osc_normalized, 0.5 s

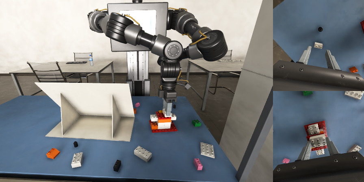R 450 127 101, 0 0 -100, 100 5 0, 46. L 221 182 66, 1 -1 -100, 70 -71 1, 47. Base. Camera 996 -26 436, -92 1 -38, 2 100 -2

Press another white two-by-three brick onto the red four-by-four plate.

[-0.003, 0.008, -0.026, 0.000, 0.000, 0.000, 0.34, 0.000, 0.000, 0.000, 0.000, 0.000, 0.000, 0.15, 0.000, 0.000, 0.000]
